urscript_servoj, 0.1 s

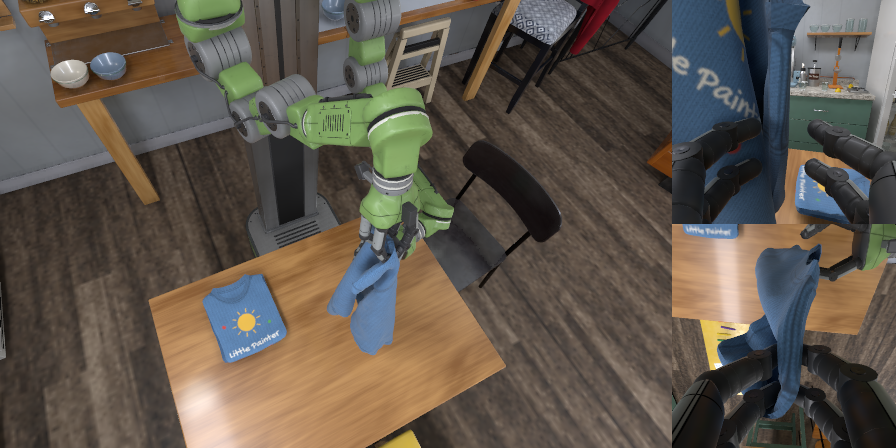R joints -13 61 62 8 62 -155 -20, 661 -77 600, 25 0 -97, -12 99 -3, 0, tips 17 -5 148, 18 9 148, -18 7 148, -18 -7 148. L joints 1 4 36 52 118 -95 31, 584 -42 338, 19 -98 0, -98 -19 0, 36, tips 19 26 147, 18 -26 147, -18 -26 146, -18 26 147. Torso joints 813. Base. Camera 881 -328 1205, -43 27 -86, 43 90 6
servoj([-0.2303, 1.0583, 1.0738, 0.1359, 1.0891, -2.7062, -0.3490]) # right
rq_move(255) # right
set_thumb([0.017, -0.005, 0.148]) # right
set_index([0.018, 0.009, 0.148]) # right
set_middle([-0.018, 0.007, 0.148]) # right
set_ring([-0.018, -0.007, 0.148]) # right
servoj([0.0132, 0.0635, 0.6329, 0.9095, 2.0657, -1.6627, 0.5333]) # left
rq_move(183) # left
set_thumb([0.019, 0.026, 0.147]) # left
set_index([0.018, -0.026, 0.147]) # left
set_middle([-0.018, -0.026, 0.146]) # left
set_ring([-0.018, 0.026, 0.147]) # left
set_torso([0.813])
set_base([0.000, 0.000, 0.0000])

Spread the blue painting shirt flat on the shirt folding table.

set_thumb([0.018, 0.025, 0.128]) # right
set_index([0.018, -0.033, 0.119]) # right
set_middle([-0.018, -0.034, 0.119]) # right
set_ring([-0.018, 0.033, 0.119]) # right
servoj([-0.0109, 0.0674, 0.6288, 0.9082, 2.0506, -1.6290, 0.5186]) # left
rq_move(182) # left
set_thumb([0.019, 0.025, 0.147]) # left
set_base([0.000, 0.000, -0.0002])
